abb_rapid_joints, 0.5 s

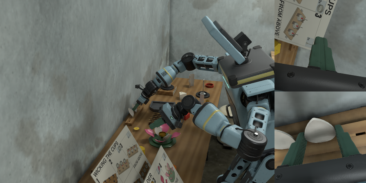R joints 104 46 -120 70 -119 34 65, 660 -432 55, 57 -14 -81, -26 -97 -2, 51. L joints 92 75 -63 127 -128 64 -37, 531 333 341, 82 -8 -57, 57 -4 82, 0. Torso joints 472. Base. Camera 516 1651 1096, 6 -91 -40, -100 -5 -2
T_ROB_R: MoveAbsJ [103.6,46.5,-119.5,70.3,-118.7,33.8,64.7], vmax, fine, tool0;
T_ROB_R: g_MoveTo 51.2;
T_ROB_L: MoveAbsJ [91.6,74.7,-62.8,127.2,-128.0,64.0,-37.2], vmax, fine, tool0;
T_ROB_L: g_MoveTo 0.0;
Set_torso [472.3];
Set_base [0.0,0.0,0.0];

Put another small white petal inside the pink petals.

T_ROB_R: MoveAbsJ [106.4,47.7,-119.9,72.6,-117.5,35.6,63.8], vmax, fine, tool0;
T_ROB_R: g_MoveTo 41.4;
T_ROB_L: MoveAbsJ [91.8,74.7,-62.7,127.2,-127.9,64.1,-37.3], vmax, fine, tool0;
